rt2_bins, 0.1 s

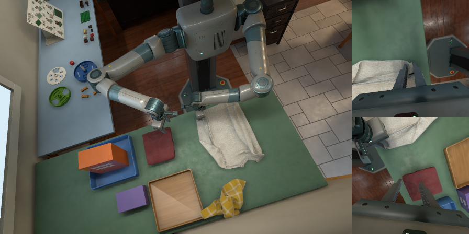R 477 -402 211, 0 0 -100, 84 -54 0, 60. L 407 -190 15, 0 1 -100, -100 4 0, 20. Base. Camera 898 -292 1244, -40 -4 -91, 27 95 -16

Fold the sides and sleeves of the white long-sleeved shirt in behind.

0 128 128 128 128 128 128 135 128 128 128 128 128 128 229 128 128 128
